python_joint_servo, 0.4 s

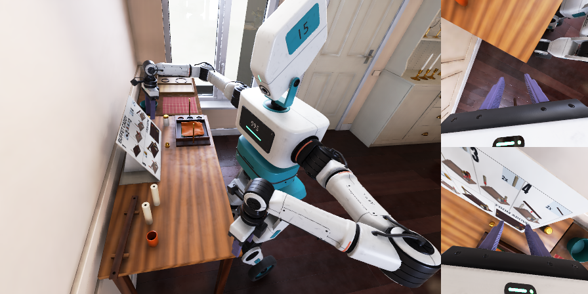R joints 99 86 -91 84 -89 91 -8, 418 -574 181, 12 1 -99, 11 -99 0, 58. L joints 117 70 -110 130 -80 88 -12, 340 280 178, 0 0 -100, -94 -33 0, 55. Torso joints 327. Base. Camera 601 499 837, -41 -65 -64, -88 47 9
right.servo_j([1.730, 1.500, -1.595, 1.475, -1.558, 1.590, -0.136])
right.gripper.move(0.058)
left.servo_j([2.037, 1.214, -1.920, 2.261, -1.391, 1.541, -0.217])
left.gripper.move(0.055)
torso.move(0.327)
base.move(0.000, 0.000, 0.000)

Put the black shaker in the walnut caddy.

right.servo_j([1.687, 1.459, -1.547, 1.033, -1.563, 1.532, -0.417])
left.servo_j([2.037, 1.212, -1.920, 2.260, -1.391, 1.541, -0.216])
